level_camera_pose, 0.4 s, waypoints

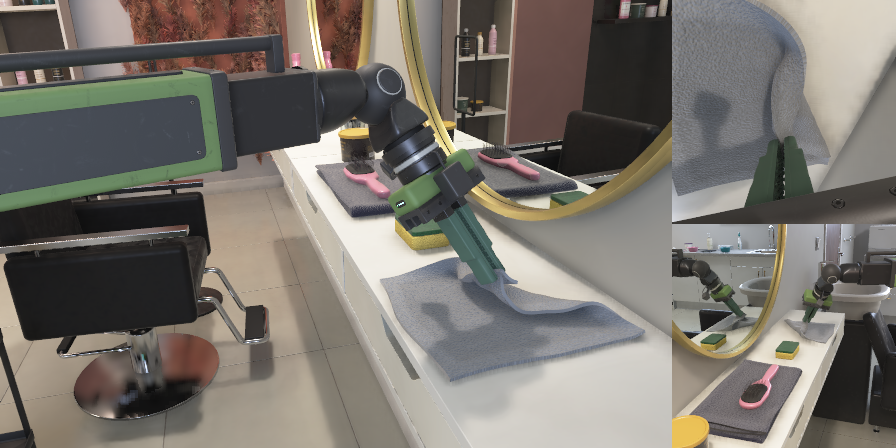R 173 301 604, 51 82 -27, 75 -26 61, 5. Camera 358, -2 36 93, 100 5 0
R543575401551582473575474561005

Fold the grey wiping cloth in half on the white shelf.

R536576397545583467588464531004
